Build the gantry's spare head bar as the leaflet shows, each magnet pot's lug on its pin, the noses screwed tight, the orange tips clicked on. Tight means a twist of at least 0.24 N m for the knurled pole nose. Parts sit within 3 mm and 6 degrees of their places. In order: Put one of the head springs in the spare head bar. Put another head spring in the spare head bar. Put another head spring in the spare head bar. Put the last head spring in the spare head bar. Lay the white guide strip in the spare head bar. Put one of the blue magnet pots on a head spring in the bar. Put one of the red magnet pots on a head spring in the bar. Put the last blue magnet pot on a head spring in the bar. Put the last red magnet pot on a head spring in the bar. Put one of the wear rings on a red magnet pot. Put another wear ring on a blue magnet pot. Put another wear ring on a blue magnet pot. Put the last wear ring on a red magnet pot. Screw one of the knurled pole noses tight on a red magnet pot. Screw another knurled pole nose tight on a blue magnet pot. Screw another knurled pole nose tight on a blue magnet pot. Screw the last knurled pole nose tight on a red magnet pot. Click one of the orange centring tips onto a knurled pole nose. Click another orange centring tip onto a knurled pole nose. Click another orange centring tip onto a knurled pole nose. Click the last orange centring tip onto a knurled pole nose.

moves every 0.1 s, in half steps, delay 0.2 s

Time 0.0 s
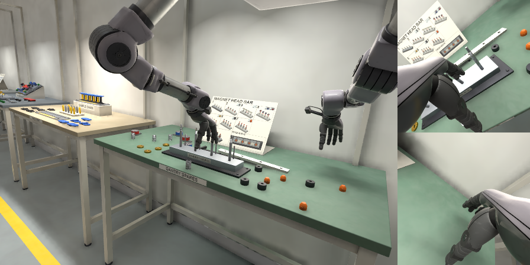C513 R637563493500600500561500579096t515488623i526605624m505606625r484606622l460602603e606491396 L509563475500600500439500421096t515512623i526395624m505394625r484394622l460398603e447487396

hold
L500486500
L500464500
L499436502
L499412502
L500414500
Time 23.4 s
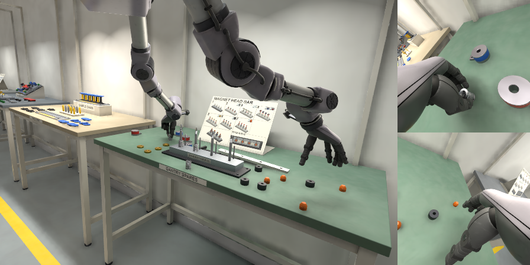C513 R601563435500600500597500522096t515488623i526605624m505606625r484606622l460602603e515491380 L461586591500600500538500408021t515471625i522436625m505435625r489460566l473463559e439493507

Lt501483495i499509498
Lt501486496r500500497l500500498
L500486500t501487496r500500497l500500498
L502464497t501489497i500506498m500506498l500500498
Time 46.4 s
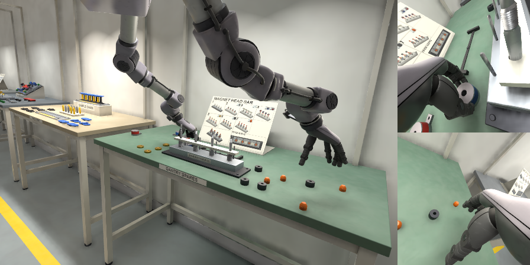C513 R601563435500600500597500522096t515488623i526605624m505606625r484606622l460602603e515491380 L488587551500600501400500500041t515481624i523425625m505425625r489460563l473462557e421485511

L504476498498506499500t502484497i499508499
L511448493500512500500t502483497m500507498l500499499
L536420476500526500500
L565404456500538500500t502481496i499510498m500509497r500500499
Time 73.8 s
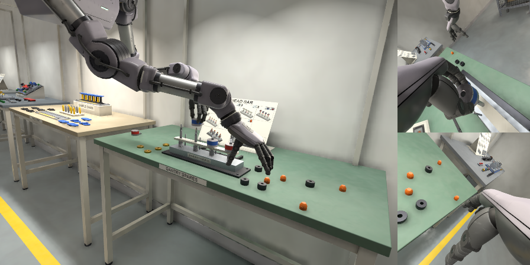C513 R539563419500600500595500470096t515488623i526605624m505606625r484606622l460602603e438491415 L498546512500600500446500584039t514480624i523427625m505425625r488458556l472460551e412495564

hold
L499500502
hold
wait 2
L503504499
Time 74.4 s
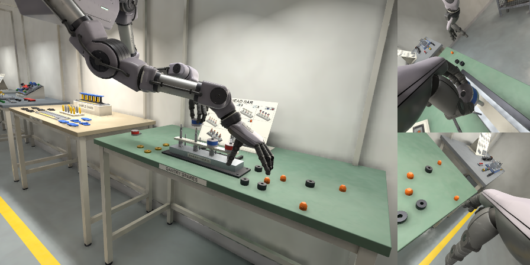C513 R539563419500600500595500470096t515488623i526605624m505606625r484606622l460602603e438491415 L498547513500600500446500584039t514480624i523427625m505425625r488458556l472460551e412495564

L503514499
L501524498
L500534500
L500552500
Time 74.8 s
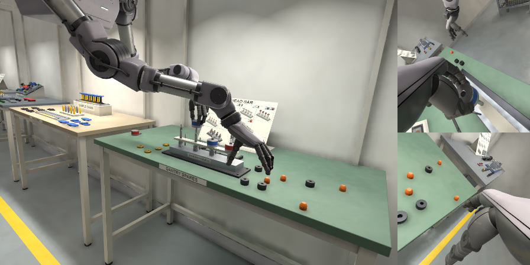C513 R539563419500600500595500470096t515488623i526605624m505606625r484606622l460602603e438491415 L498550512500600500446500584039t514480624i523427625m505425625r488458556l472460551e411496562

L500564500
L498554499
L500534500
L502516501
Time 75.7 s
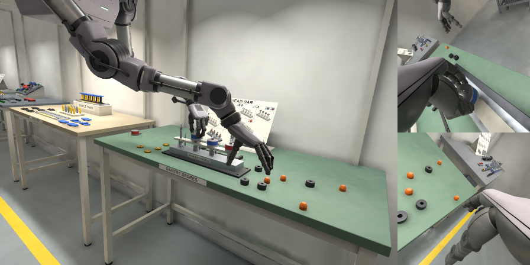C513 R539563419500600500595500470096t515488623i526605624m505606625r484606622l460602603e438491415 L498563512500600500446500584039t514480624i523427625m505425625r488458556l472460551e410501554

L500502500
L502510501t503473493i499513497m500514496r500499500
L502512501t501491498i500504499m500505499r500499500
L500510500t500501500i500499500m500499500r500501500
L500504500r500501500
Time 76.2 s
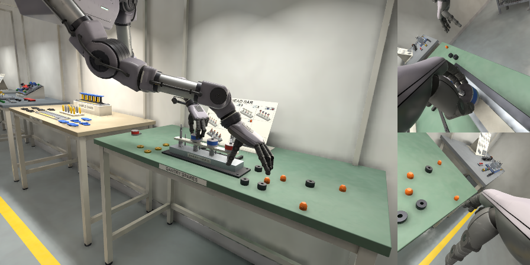C513 R539563419500600500595500470096t515488623i526605624m505606625r484606622l460602603e438491415 L498565512500600500446500584039t515481624i523427625m505425625r488457556l472460551e410501553

Li500499500m500499500
Lt500500499
Lt500502500i500497500m500497500
Lt500507500i501493500m500494500r500501503l500501502
L500496500t500508500i501493500m500493500r500501505l500501504
L500478500t501505500m500496500r500501505l501502505
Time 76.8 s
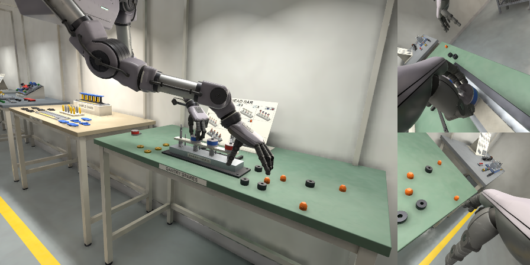C513 R539563419500600500595500470096t515488623i526605624m505606625r484606622l460602603e438491415 L498566512500600500446500584046t514484624i523424625m505422626r488458556l472460551e410502553

L500452500t501501500m500499500r500501506l500501505
L502416501m500501500r500501505l500501504
L500392500t500499500r500500504l500500503
L500386500r500500502
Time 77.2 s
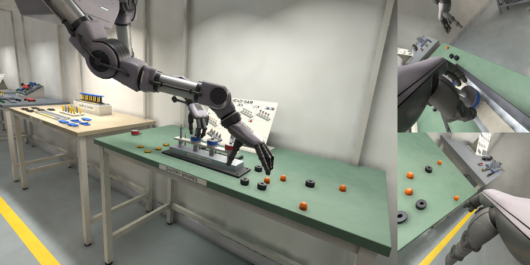C513 R539563419500600500595500470096t515488623i526605624m505606625r484606622l460602603e438491415 L498559512500600500446500584057t515490624i524418625m505417626r489460563l473462557e410499558

L500394500
L500420500
L500452500
L498478499
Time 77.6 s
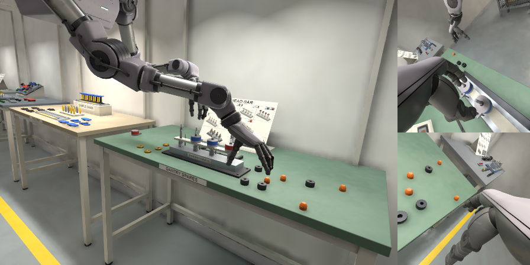C513 R539563419500600500595500470096t515488623i526605624m505606625r484606622l460602603e438491415 L498537512501600500446500584056t515489624i524418625m505418626r489460566l473462559e415488572

hold
hold
hold
B495500500
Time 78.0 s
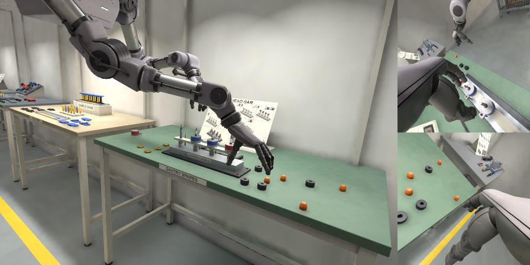C513 R539563419500600500595500470096t515488623i526605624m505606625r484606622l460602603e438491415 L498533512500600500446500584056t515489624i524418625m505418626r489460566l473462559e417486575

B482501500
B465502501
B454502501
B452502500
B460502500
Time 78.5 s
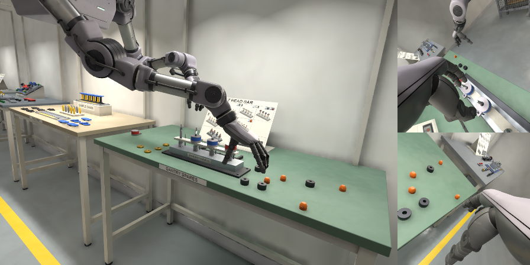C513 R531563423500600500595500470096t515488623i526605624m505606625r484606622l460602603e427491419 L490532516500600500446500584056t515489624i524418625m505418626r489460566l473462559e406486579

B475501500
hold
hold
hold
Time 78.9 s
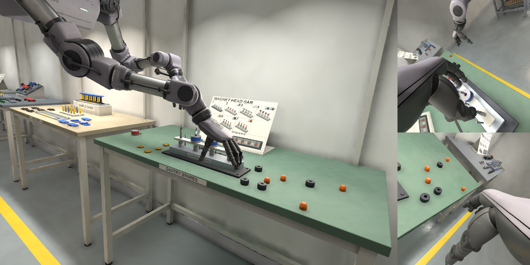C513 R516564428500600500595500470096t515488623i526605624m505606625r484606622l460602603e415491423 L475533521500600500445500584056t515489624i524418625m505418626r489460566l473462559e394486583

hold
hold
hold
L502506523500506500500t500501500i500498500m500498499
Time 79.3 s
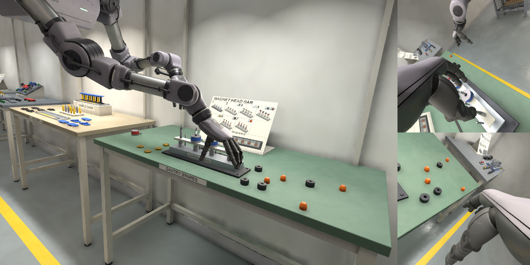C513 R518563427500600500595500470096t515488623i526605624m505606625r484606622l460602603e416491423 L477533520500600500446500584056t515489624i524418625m505418626r489460566l473462559e395486583

L503514549500512500500
L506522586500520500500m500498500
L506530607499526502500
L508532623499528502500
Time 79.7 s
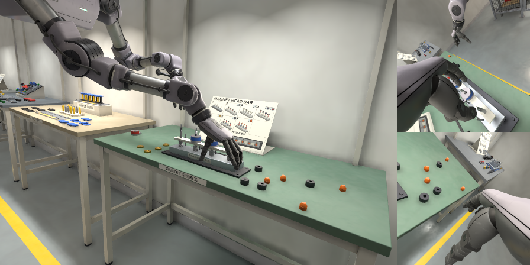C513 R518563427500600500595500470096t515488623i526605624m505606625r484606622l460602603e416491423 L477534527500600500450500587059t515490624i524416625m505416625r489460566l473462559e400471595

L511532622500524500500
L509534626501524498500
L503534629500524500500
L489536627499524502500
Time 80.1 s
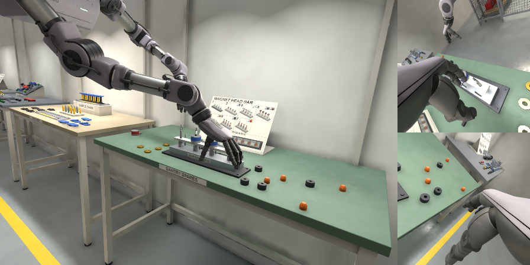C513 R518563427500600500595500470096t515488623i526605624m505606625r484606622l460602603e416491423 L479541552500600500467500595059t515490624i524416625m505415625r489460566l473462559e416443604

L476540629499524502500
L456546621499524502500
L439548613501522503500
L420550603502520501500
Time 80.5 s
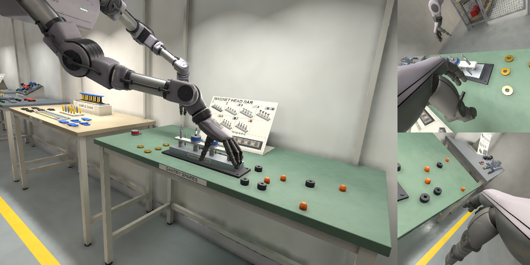C513 R518563427500600500595500470096t515488623i526605624m505606625r484606622l460602603e416491423 L476549578501600500484500599059t515490624i524416625m505415625r489460566l473462559e414449603

L405550592502520501500
L390548575501518503500
L379546559501516503500
L371544545502514501500
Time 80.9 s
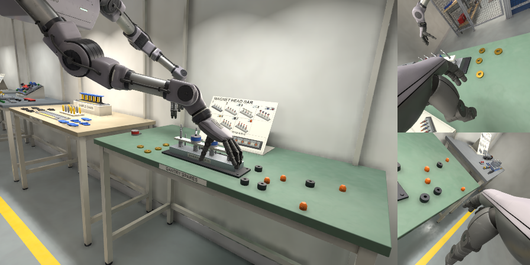C513 R518563427500600500595500470096t515488623i526605624m505606625r484606622l460602603e416491423 L460559599501600500498500600059t515490624i524416625m505415625r489460566l473462559e409455602

L371540533500512500500
L368538524499510502500
L368536519499510502500
L373536518502508501500
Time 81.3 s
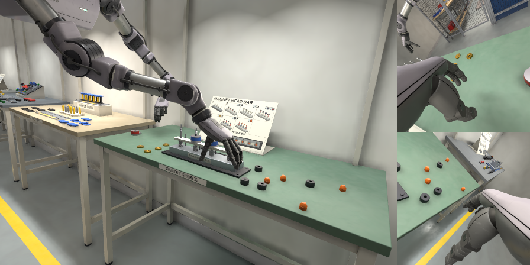C513 R518563427500600500595500470096t515488623i526605624m505606625r484606622l460602603e416491423 L434568608501600500507500600059t515490624i524416625m505415625r489460566l473462559e400455603

L382532516502506501500
L408524511
L436516508499504502500
L466510505
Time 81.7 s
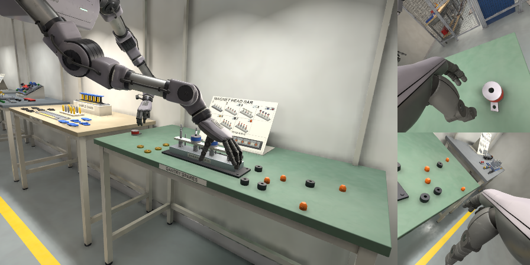C513 R518563427500600500595500470096t515488623i526605624m505606625r484606622l460602603e416491423 L409574611501600500512500599059t515490624i524416625m505415625r489460566l473462559e390457602

hold
hold
hold
hold
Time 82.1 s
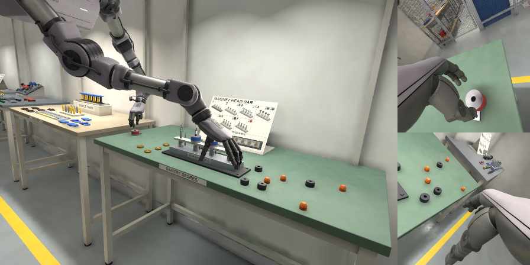C513 R518563427500600500595500470096t515488623i526605624m505606625r484606622l460602603e416491423 L402576612500600499513501599059t515490624i524416625m505415625r489460566l473462559e389459601

L501526503t500498500i500501500m500501500
L502550504t500495500i500504500m500504500
L501560498t500491500i499508500m500508500
L501546498t500489500i499510500m500510500
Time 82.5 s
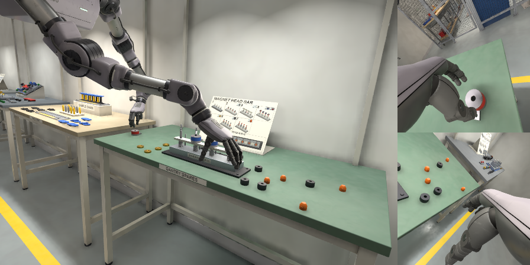C513 R518563428500600500595500470096t515488623i526605624m505606625r484606622l460602603e416491423 L402579613500600500514500599058t515489624i524416625m505416625r489460566l473462559e389466597

L500528500t500489500i499511500m500511500
Lt500499500i500501500m500501500
Lt501485497i500506499m500505498r500500498l500500499
Lt502471492i499512497m500511495r500500497l500500497
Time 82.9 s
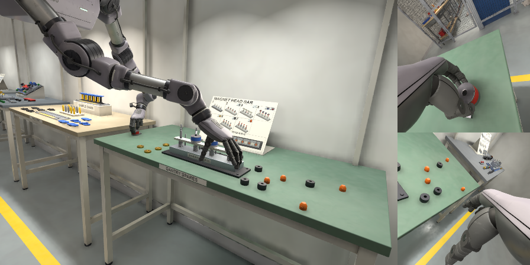C513 R518563427500600500595500470096t515488623i526605624m505606625r484606622l460602603e416491423 L402587612500600499513501599042t515482625i523425626m505425626r489460566l473462559e391475592

Lt503465489i499517496m500515494
Lt503467489m500515495r500500497
L501496498t504464488i498520495m500518494r500500497l500500498
L504478498l500500498
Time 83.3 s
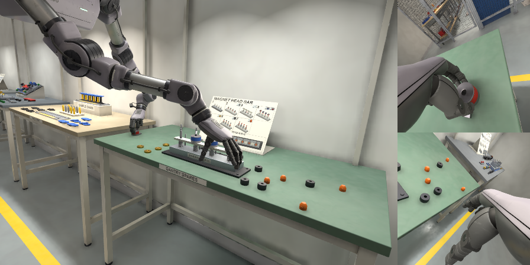C513 R518563427500600500595500470096t515488623i526605624m505606625r484606622l460602603e416491423 L402587612500600500513500599039t515480624i523425625m505425625r489460563l473462557e391475592

L512456496r500500497l500500498
L539434482503500499500l500499498
L569422458
L592428435m500518495r500499498l500499498
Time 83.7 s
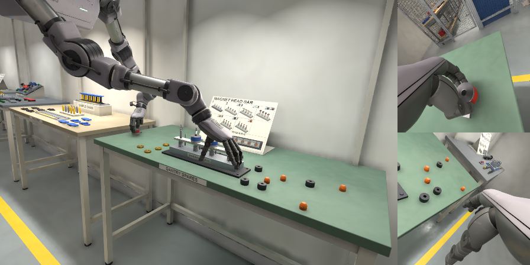C513 R518563427500600500595500470096t515488623i526605624m505606625r484606622l460602603e416491423 L404582611500600500513500599039t514480624i523426625m505425625r489460559l473462554e389463599

L603442429497500501500
L607452425
L610454425m500518494r500499499l500499499
L606454424
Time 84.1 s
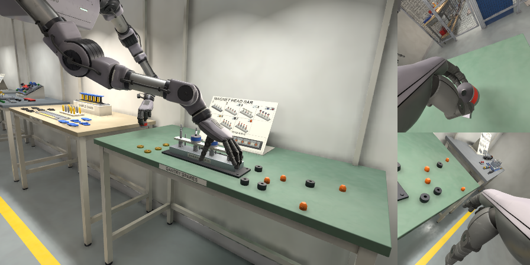C513 R518563427500600500595500470096t515488623i526605624m505606625r484606622l460602603e416491423 L423569599500600501514499599039t514480624i523426625m505425625r488459557l473461552e402447605

L602456420
L598454410t505464487r500499499l500499499
L590456408498500499500
L584456402
